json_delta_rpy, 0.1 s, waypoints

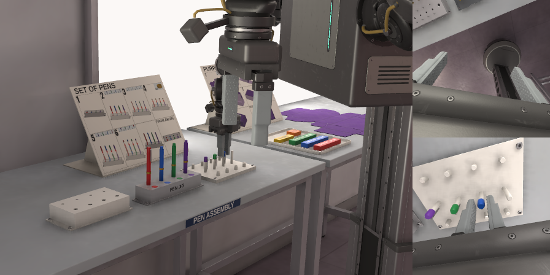R 97 -653 921, 0 0 -100, -83 -56 0, 20. L 434 414 1271, 0 0 -100, 0 -100 0, 110. Base. Camera 730 1197 1465, -29 -93 -25, -96 29 3

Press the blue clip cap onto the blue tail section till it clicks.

{"right": {"position": {"x": 0.6, "y": -0.2, "z": 1.0}, "rotation": {"roll": 0.2, "pitch": 0.1, "yaw": 0.3}, "grip": 0.00}, "left": {"position": {"x": 0.0, "y": 1.0, "z": -0.7}}, "base": {"forward": -0.3, "left": -0.1, "turn_left": 0.0}}
